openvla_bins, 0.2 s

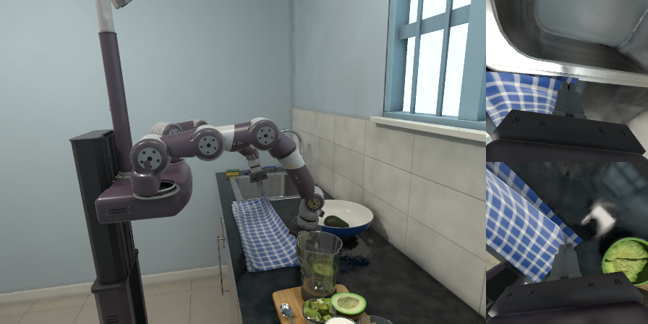R 199 319 1049, -12 91 40, 84 31 -44, 2. L 108 174 1666, 26 96 2, 96 -26 12, 2. Camera 1513, -6 -97 -24

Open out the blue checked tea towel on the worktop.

131 129 129 128 128 128 0 131 129 128 128 128 130 1
